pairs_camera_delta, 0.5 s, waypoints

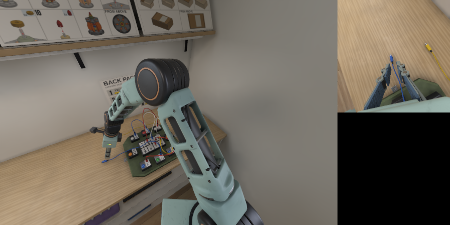R -350 234 648, -39 75 54, -24 -65 72, 21. Head 2 42. Camera 683, 0 -74 -67

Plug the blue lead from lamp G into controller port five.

position x=-22 y=+48 z=+25 rotation rx=-5.4 ry=-14.4 rz=+19.0 | head pan=+0.0 tilt=-0.1
